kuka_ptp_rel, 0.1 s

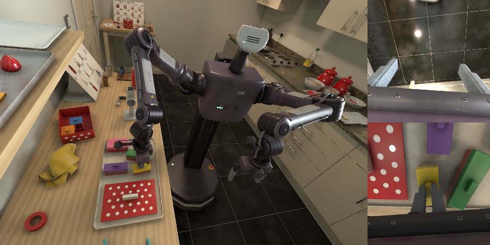R joints -19 132 -3 116 -49 24 23, 405 -404 64, 0 0 -100, -95 -31 0, 9. L joints 115 14 -103 89 -84 24 163, 488 27 143, 0 0 -100, 0 100 0, 110. Torso joints 700. Base. Camera 855 -338 739, -74 13 -66, 2 99 17

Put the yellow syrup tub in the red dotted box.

R: PTP_REL {A1 3.00, A2 0.98, A3 -0.05, A4 0.19, A5 -1.75, A6 2.52, A7 -0.43}
R: GRIP(0.1)
L: PTP_REL {A1 0.00, A2 0.06, A3 0.02, A4 0.08, A5 0.01, A6 -0.02, A7 0.03}
